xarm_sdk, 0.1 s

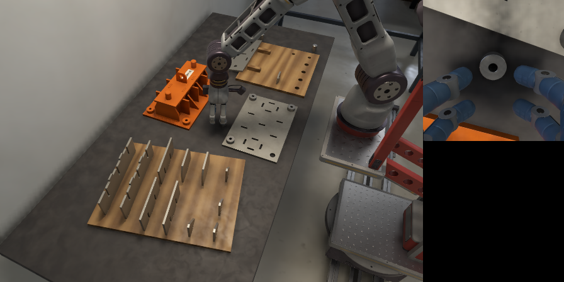R 774 213 49, 0 0 -100, -34 94 0, 39, tips 18 -27 146, 18 27 146, -18 27 146, -18 -27 146. Base. Camera 469 967 840, 27 -60 -75, -92 -40 0
arm.set_servo_cartesian([774.3, 212.9, 48.9, -179.9, -0.2, -160.0])
arm.set_gripper_position(261)
arm.move_thumb(18.2, -27.3, 146.5)
arm.move_index(18.4, 27.5, 146.5)
arm.move_middle(-18.4, 27.1, 146.2)
arm.move_ring(-18.4, -27.1, 146.3)
base.move(0.0, 0.0, 0.0)

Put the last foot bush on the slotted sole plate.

arm.set_servo_cartesian([774.5, 212.6, 45.3, -179.9, -0.1, -160.0])
arm.set_gripper_position(265)
arm.move_thumb(18.2, -28.2, 146.4)
arm.move_index(18.4, 27.3, 146.5)
arm.move_middle(-18.4, 26.5, 146.2)
arm.move_ring(-18.4, -26.9, 146.3)
base.move(0.0, 0.3, 0.0)
